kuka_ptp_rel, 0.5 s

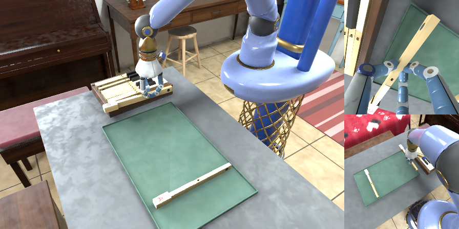R joints -18 39 -31 97 25 50 -112, 551 -39 115, 2 0 -100, 3 100 0, 5, tips 0 -15 146, 4 7 144, -5 7 143. Torso joints 542. Base. Camera 878 666 675, -39 -65 -65, -86 52 0

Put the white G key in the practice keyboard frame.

PTP_REL {A1 -0.77, A2 6.46, A3 -9.57, A4 -5.97, A5 6.95, A6 7.02, A7 28.93}
GRIP(32.9)
SET_torso({t1 0.9})
